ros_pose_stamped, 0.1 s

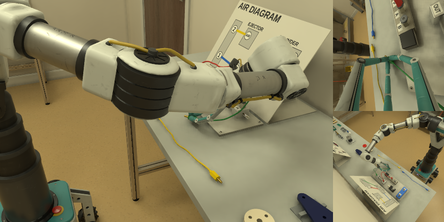R 532 -258 28, -43 52 -74, 47 -58 -67, 4, tips 0 -5 197, 9 3 199, -10 3 199. Base. Camera 162 -897 494, 35 78 -52, 91 -41 0
pose: {position: {x: 0.5316, y: -0.2576, z: 0.0276}, orientation: {x: -0.879, y: -0.312, z: 0.122, w: 0.339}}
gripper: {position: 0.0037}
thumb: {thumb_x: 0.0000, thumb_y: -0.0052, thumb_z: 0.1974}
index: {index_x: 0.0090, index_y: 0.0028, index_z: 0.1985}
middle: {middle_x: -0.0097, middle_y: 0.0029, middle_z: 0.1985}
base: {forward: 0.0000, left: 0.0000, turn_left: 0.000}

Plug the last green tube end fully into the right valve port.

pose: {position: {x: 0.5318, y: -0.2582, z: 0.0412}, orientation: {x: -0.879, y: -0.312, z: 0.122, w: 0.339}}
gripper: {position: 0.0000}
thumb: {thumb_x: 0.0000, thumb_y: -0.0012, thumb_z: 0.1964}
index: {index_x: -0.0040, index_y: -0.0002, index_z: 0.1935}
middle: {middle_x: 0.0043, middle_y: -0.0011, middle_z: 0.1935}
base: {forward: 0.0001, left: 0.0000, turn_left: 0.000}
